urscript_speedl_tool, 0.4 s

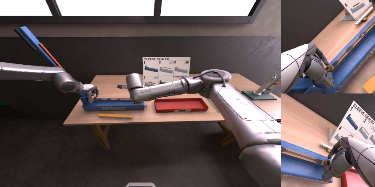R -20 459 494, 0 100 0, 23 0 97, 14, tips 16 30 122, 18 72 124, 7 47 80, -11 43 71. L -324 460 484, 0 100 0, -24 0 -97, 13, tips 16 -30 122, 18 -72 124, 7 -47 80, -11 -44 71. Base. Head 0 40. Camera 550, 0 65 76, 100 0 0

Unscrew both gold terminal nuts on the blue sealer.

speedl(in_tool([0.000, -0.002, 0.000, 0.00, -0.01, -0.10]), a=5) # right
rq_move(240) # right
set_thumb([0.002, 0.011, 0.000]) # right
set_index([0.003, -0.017, 0.000]) # right
set_middle([0.000, 0.000, 0.000]) # right
set_ring([0.000, 0.000, 0.000]) # right
speedl(in_tool([0.000, -0.002, 0.001, 0.00, 0.00, -0.10]), a=5) # left
rq_move(245) # left
set_thumb([0.003, -0.016, 0.000]) # left
set_index([0.001, 0.019, 0.000]) # left
set_middle([0.000, 0.000, 0.000]) # left
set_ring([0.000, 0.000, 0.000]) # left
set_base([0.000, 0.000, 0.000])
set_head([0.00, 0.00])
